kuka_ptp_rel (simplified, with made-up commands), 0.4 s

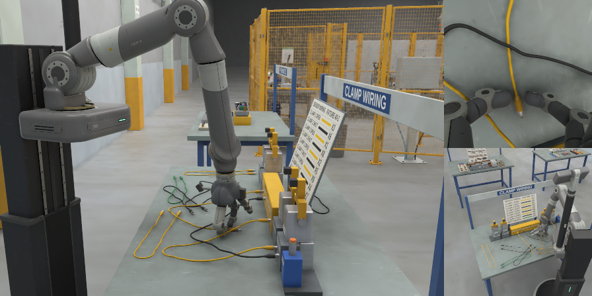R joints -13 61 11 112 -31 8 -43, 477 202 856, 0 10 -99, 3 99 10, 18, tips 0 -22 157, 30 125 157, 0 20 160, -30 125 157. Torso joints 970. Base. Camera 933 -948 1409, -37 90 -22, 92 38 0

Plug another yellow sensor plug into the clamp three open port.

PTP_REL {A1 0.03, A2 0.03, A3 -0.01, A4 -0.07, A5 -0.02, A6 0.04, A7 -0.05}
GRIP(7.2)
SET_thumb({thumb_x 0.0, thumb_y 5.3, thumb_z 0.8})
SET_middle({middle_x 0.0, middle_y -6.4, middle_z -0.9})
